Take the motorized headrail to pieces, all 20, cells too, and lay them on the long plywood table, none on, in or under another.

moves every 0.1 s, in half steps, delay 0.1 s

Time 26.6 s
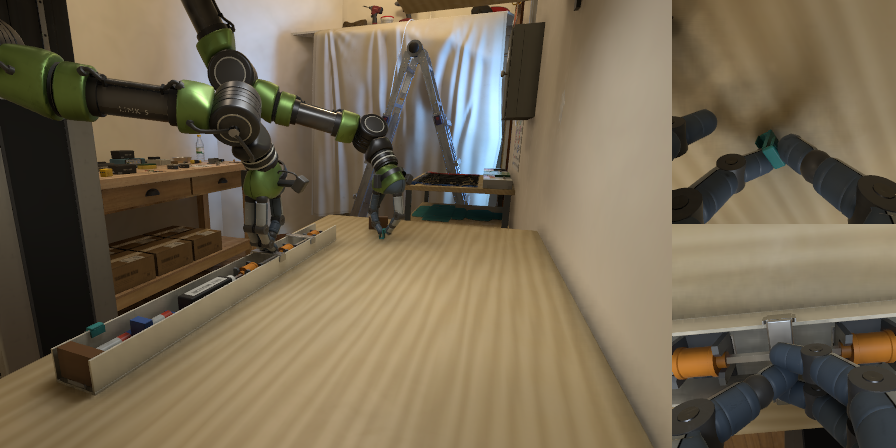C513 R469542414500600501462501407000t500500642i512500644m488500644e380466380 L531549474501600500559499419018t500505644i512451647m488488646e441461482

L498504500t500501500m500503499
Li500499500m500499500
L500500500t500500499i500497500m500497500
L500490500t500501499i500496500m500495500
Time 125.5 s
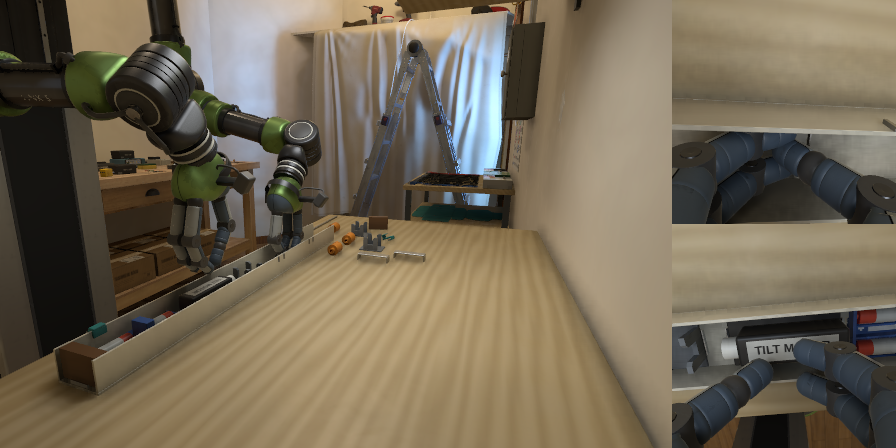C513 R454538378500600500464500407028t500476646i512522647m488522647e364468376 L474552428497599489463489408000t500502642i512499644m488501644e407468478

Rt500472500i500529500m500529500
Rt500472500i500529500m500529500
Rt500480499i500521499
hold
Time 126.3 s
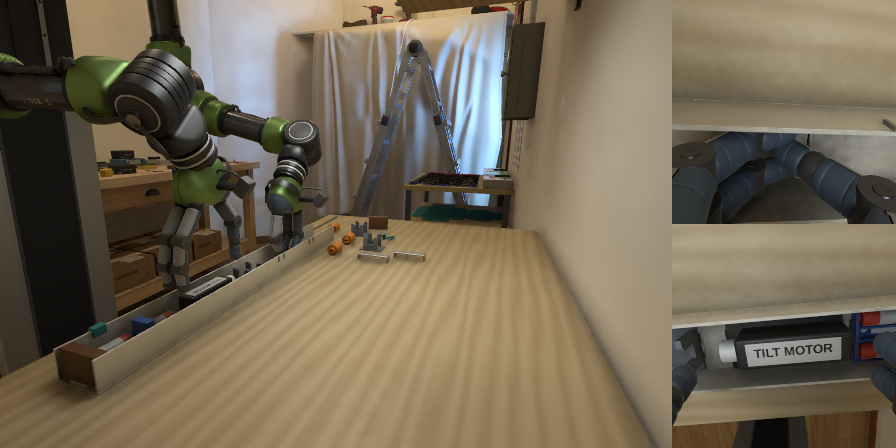C513 R454539378500600500464500407110t500436645i512563647m488563647e365468376 L474552428496599489463489408000t500502642i512499644m488501644e407468478

R502536500
R502536500
R500534500
R500526500
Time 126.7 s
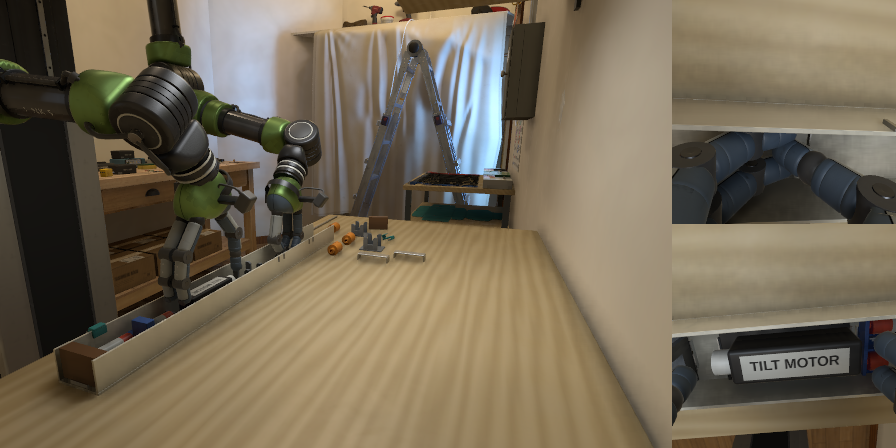C513 R454545378500600500464500407110t500436645i512563647m488563647e366468376 L474552428496599489463489408000t500502642i512499644m488501644e407468478

R500516502
R500508502
hold
R500504500500498498500
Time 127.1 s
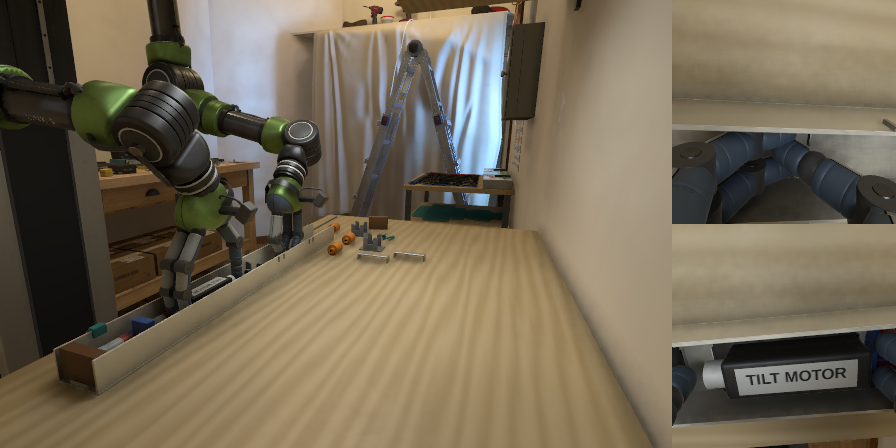C513 R454547378500600499464499407111t500436645i512564646m488564646e367468376 L474552428497599489463489408000t500502642i512499644m488501644e407468478

hold
hold
hold
Rt500504500i500497500m500497500
Rt500506500i500494500m500494500
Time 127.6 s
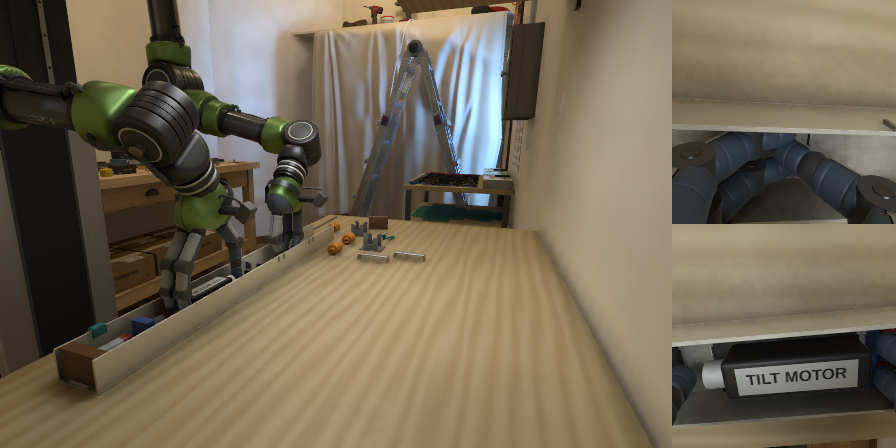C513 R454547378500600499464499407110t500436645i512563646m488563646e366468376 L474552428497599489463489408000t500502642i512499644m488501644e407468478

Rt500506500
R500502502t500506501i500493501m500493501
Rt500506500i500493501m500492501
Rt500501500i500493501
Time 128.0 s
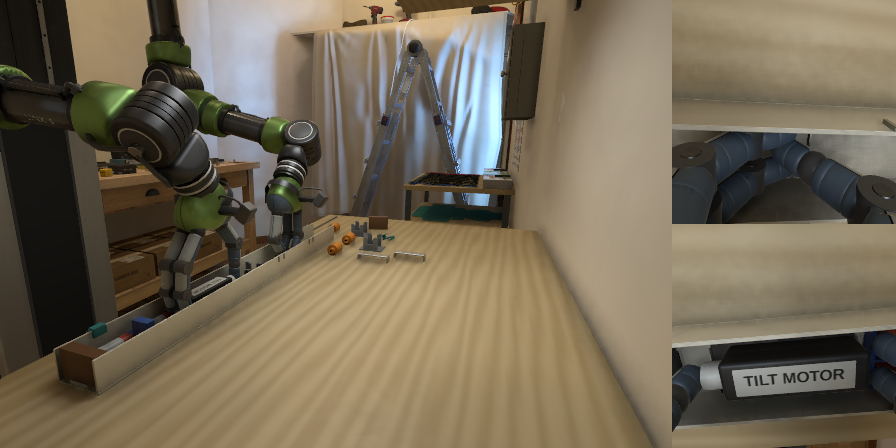C513 R454547378500600499465499407100t500443645i512560646m488560646e366468376 L474552428497599489463489408000t500502642i512499644m488501644e407468478

Rm500493501
Ri500493501m500493501
Rm500493501
Ri500493501m500493501
hold
Ri500499500
hold
Rt500504501i500497501m500496501
Rt500516501i500487501m500487501
Rt500527500i500478501m500478501
Rt500531498i500474500m500474500
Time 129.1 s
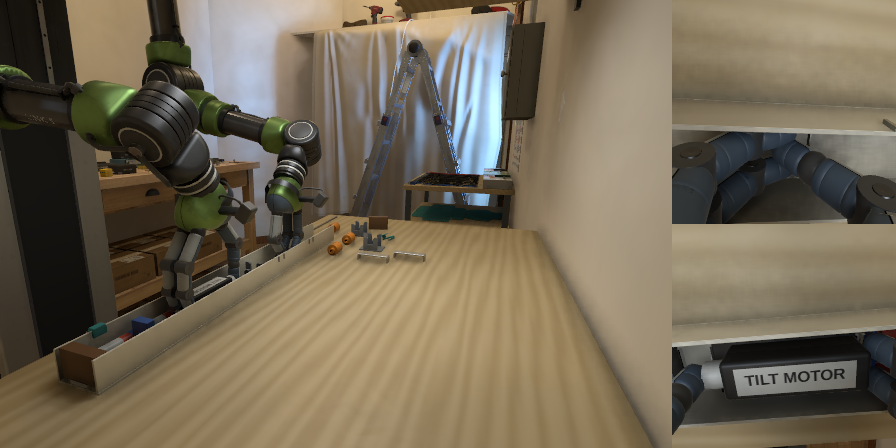C513 R454547378500600499465499406094t500445646i512556647m488556646e366468376 L474552428497599489463489408000t500502642i512499644m488501644e407468478

R500500502
R500498502t500530498i500473500m500474500
R500496502
R500494502
R500492502
R500490502
R500488502
R500486502
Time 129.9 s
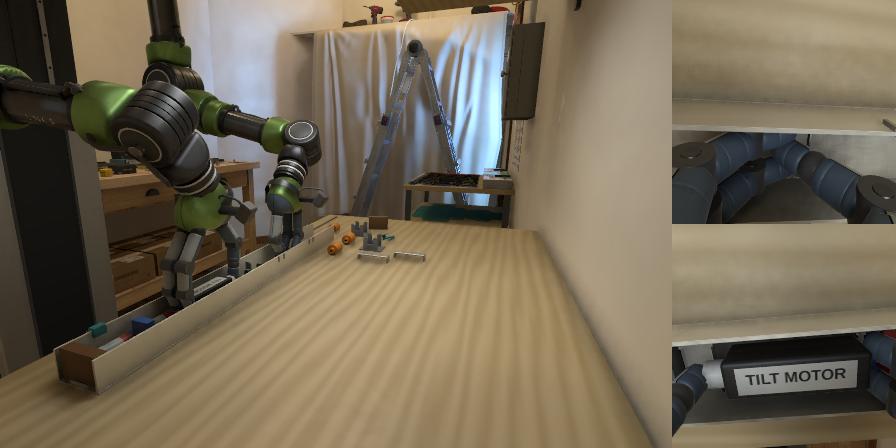C513 R454547378500600499465500406094t500445645i512556647m488556646e366468376 L474552428496599489463489408000t500502642i512499644m488501644e407468478

hold
hold
hold
hold
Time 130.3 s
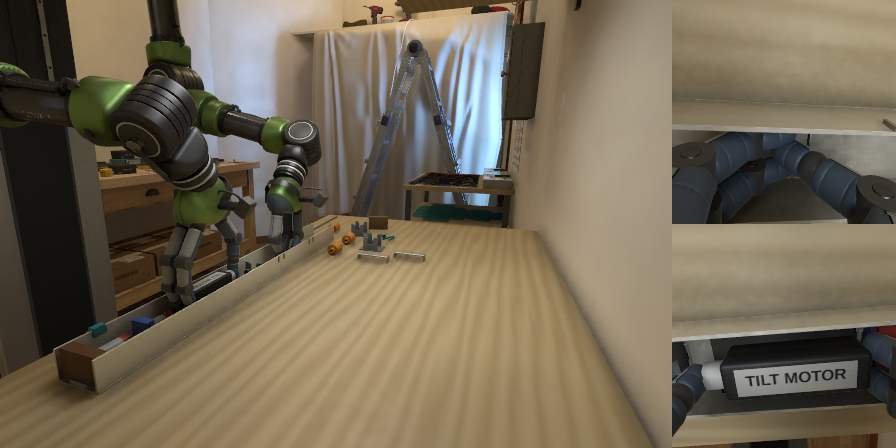C513 R454545378501600500465500406094t500445645i512556647m488556646e366468376 L474552428497599489463489408000t500502642i512499644m488501644e407468478

R500482500
R500464500
R500450502
R500450502
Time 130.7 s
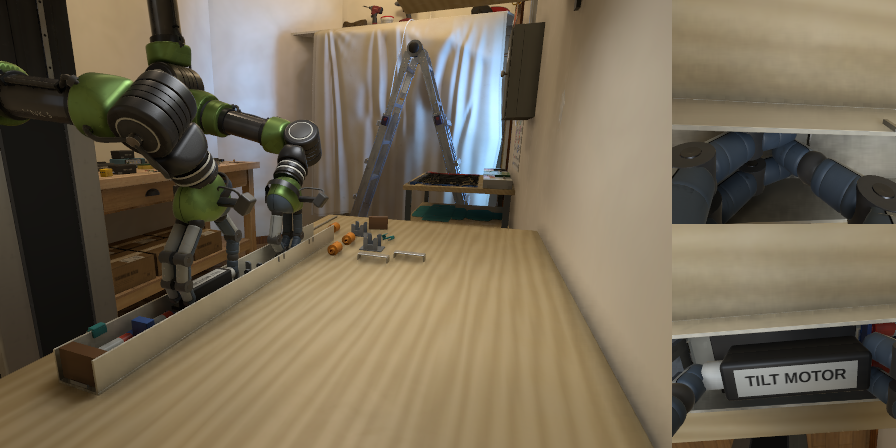C513 R454541378501600500465500406094t500445645i512556647m488556646e365468376 L474552428496599489463489408000t500502642i512499644m488501644e407468478

R500464502
hold
R500492502
hold
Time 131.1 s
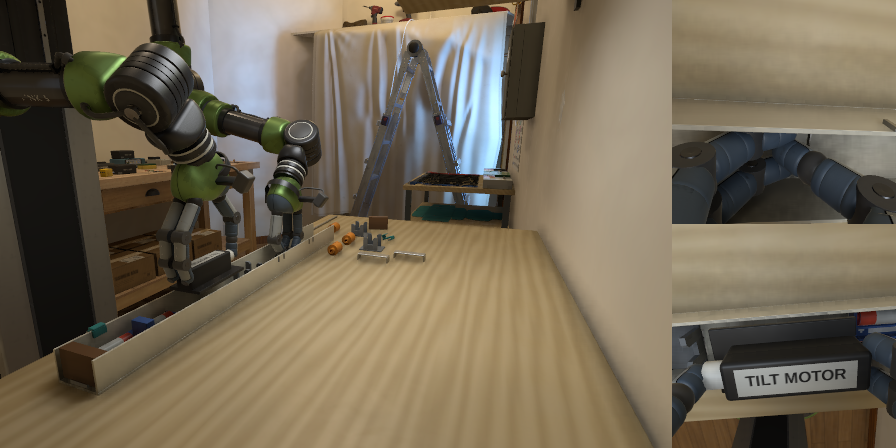C513 R454537378501600500465500406094t500445645i512556647m488556646e364468376 L474552428496599489463489408000t500502642i512499644m488501644e407468478

hold
hold
R506496483
R511492462
R521488429500502500500
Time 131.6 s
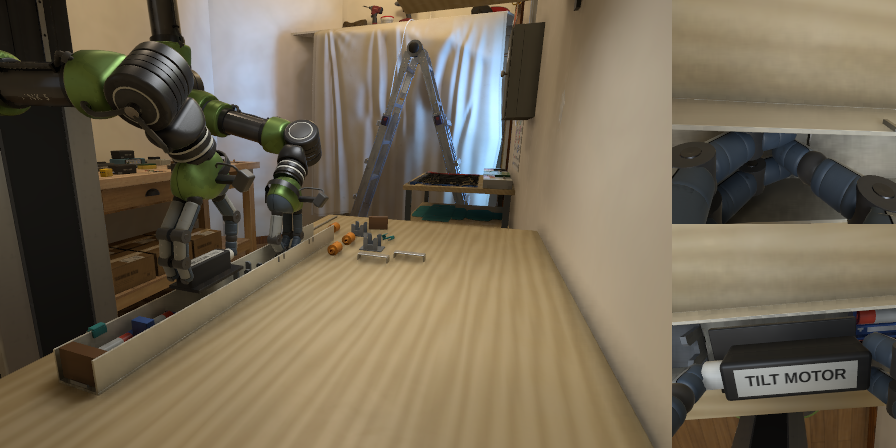C513 R455536376501600500465500406094t500445645i512556647m488556646e365468376 L474552428497599489463489408000t500502642i512499644m488501644e407468478

R527488404500502502500
R534488387
R535496383
R530516402
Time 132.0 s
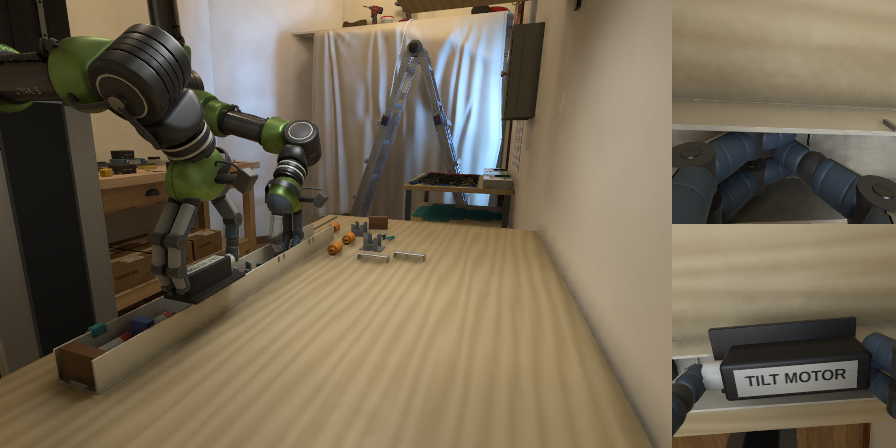C513 R459535361500600500464500407094t500445645i512556647m488556646e374467373 L474552428496599489463489408000t500502642i512499644m488501644e407468478

R521538431
R509556461
R504562484
R501554496
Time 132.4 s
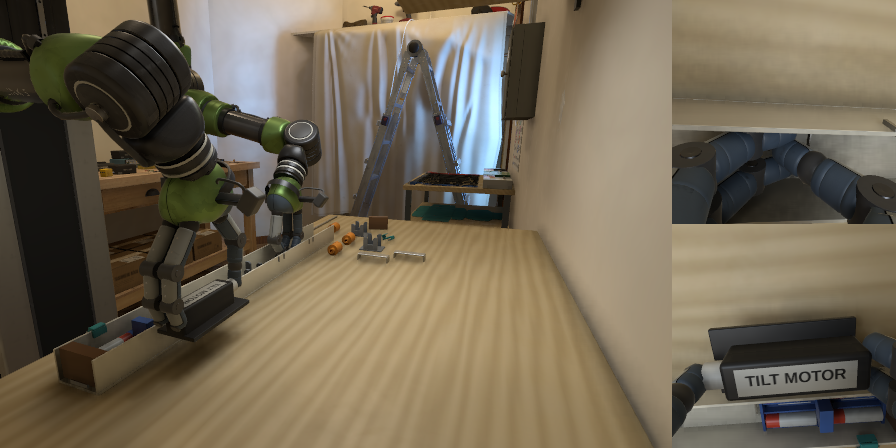C513 R462541350500600500464500407094t500445645i512556647m488556646e380466369 L474552428496599490463489408000t500502642i512499644m488501644e407468478

R500540502
R500522502
hold
hold
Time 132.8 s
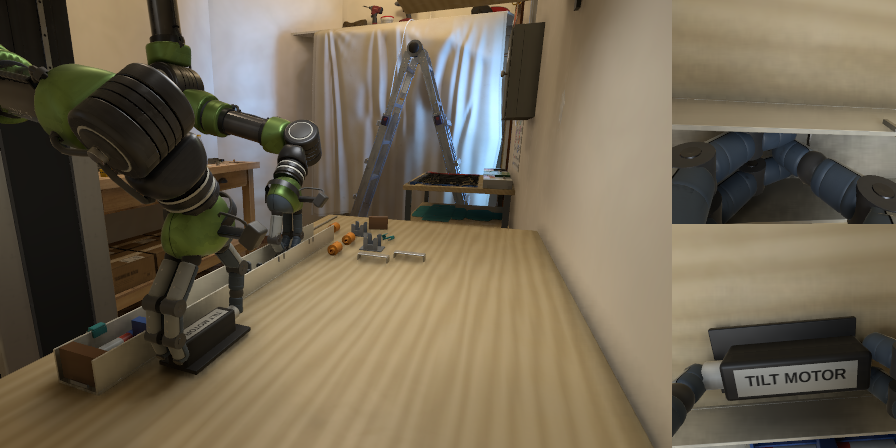C513 R462548350500600500464500407094t500445645i512556647m488556646e382466368 L474552428496599489463489408000t500502642i512499644m488501644e407468478

hold
R500502502t500523499i500480500m500481500
Rt500508501i500493501m500493501
Rt500499500i500501500m500501500
R500502502t500498500i500502500m500502500
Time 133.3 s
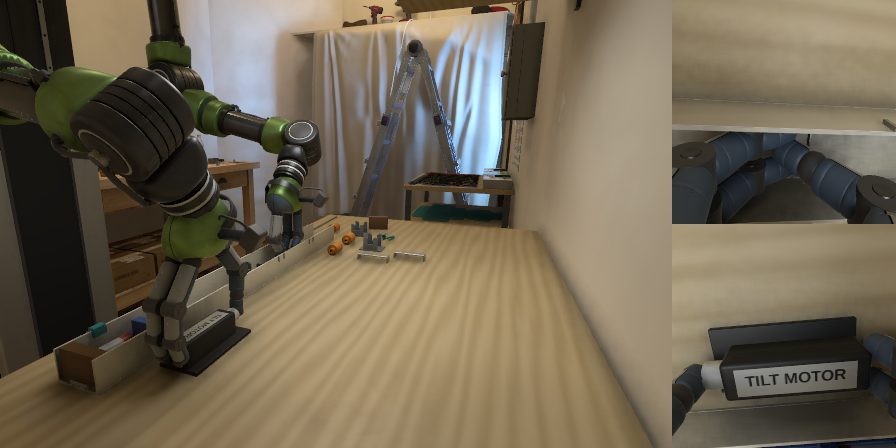C513 R462548350500600499464499407096t500444645i512557647m488557646e382466368 L474552428496599489463489408000t500502642i512499644m488501644e407468478

Rt500497500i500503500m500503500
R500498500t500497500i500504500m500504500
R500482500t500491500i500508500m500507500
R500464500t500493500i500505500m500505500
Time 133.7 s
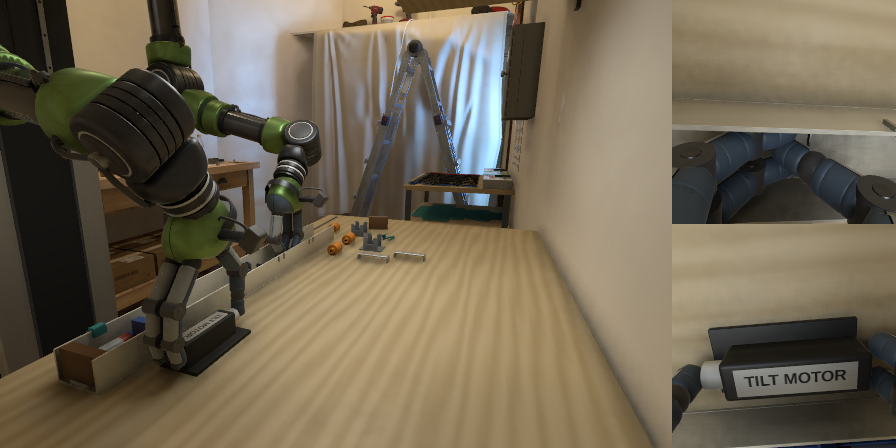C513 R462547350500600500464500407109t500437645i512564647m488563646e382466368 L474552428496599489463489408000t500502642i512499644m488501644e407468478

R500450502
R500444502
R500458502
R500476502
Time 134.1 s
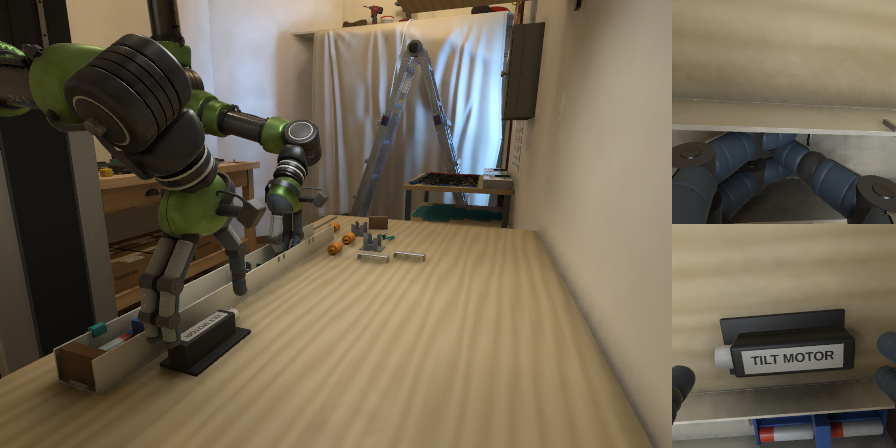C513 R463540350500600500464500407113t500434645i512565647m488564646e380466369 L474552428496599489463489408000t500502642i512499644m488501644e407468478

hold
hold
hold
R502498519500502500500t500505500i500496500m500495500
R500498541500504500500t500512500i500488500m500487500
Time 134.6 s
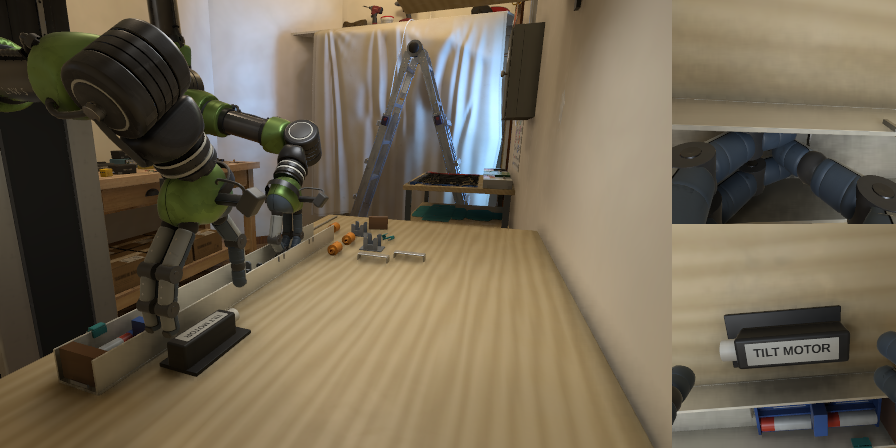C513 R462539350500600500464500407113t500434645i512565647m488564646e379466369 L474552428496599489463489408000t500502642i512499644m488501644e407468478

R502500575500508500500t500512500i500488500m500487500
R503500599498510501500t500512500i500488500m500487500
R504500618498512501500t500512500i500488500m500487500
R504498627498512500500t500512500i500488500m500487500
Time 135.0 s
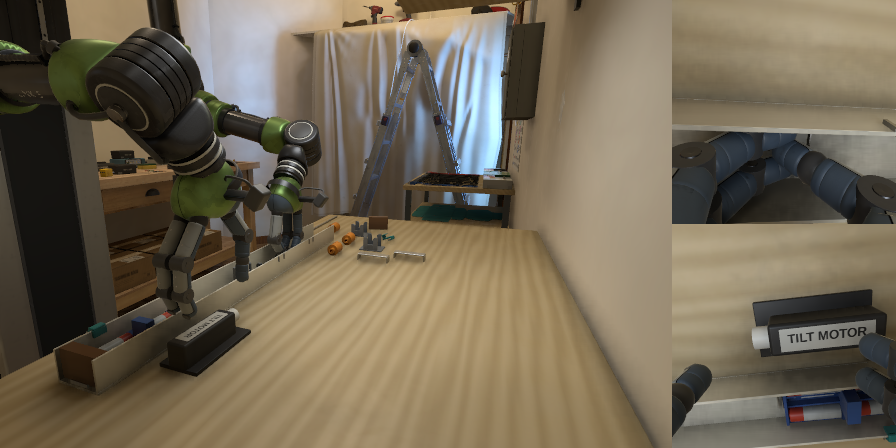C513 R463539361499600499460499408085t500448645i512551647m488549646e375467373 L474552428496599490463489408000t500502642i512499644m488501644e407468478

R503498630500512500500t500512500i500488500m500489500
R504498629500512500500t500505500i500495500m500495500
R504500629500514500500t500505500i500495500m500497500
R503500622500512500500t500504500m500497500
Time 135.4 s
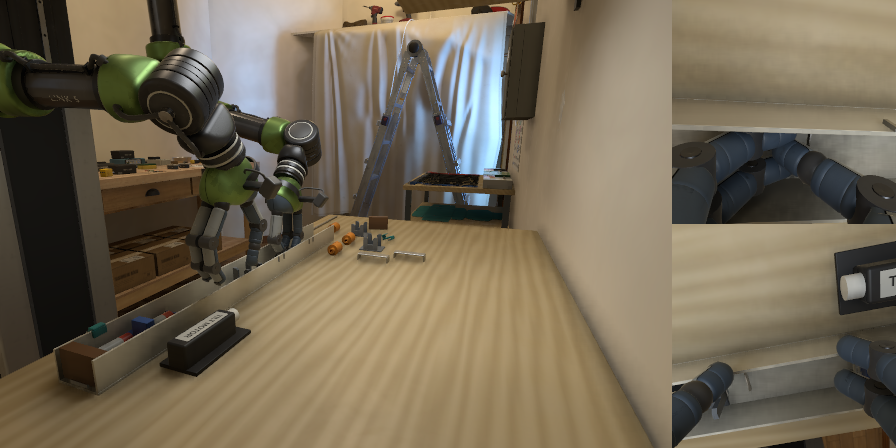C513 R463538382498600498454497411062t500460645i512540647m488538646e372467376 L474552428497599489463489408000t500502642i512499644m488501644e407468478

R502500601500510500500t500511498i500492499m500492499
R502498577500508500500t500503500i500498500m500498500
R501498546t500498500m500501500
Rt500495501
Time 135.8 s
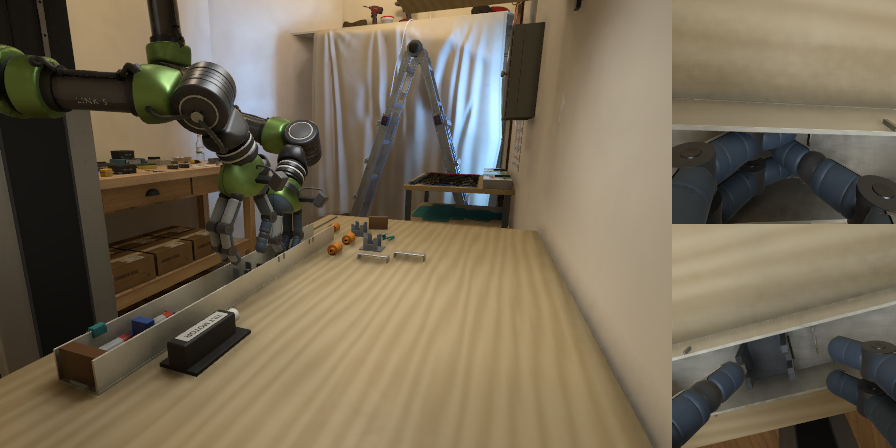C513 R464538398498600497449497414050t500467645i512535646m488534646e371467377 L474552428496599489463489408000t500502642i512499644m488501644e407468478

R500500508
hold
hold
hold
R500516500
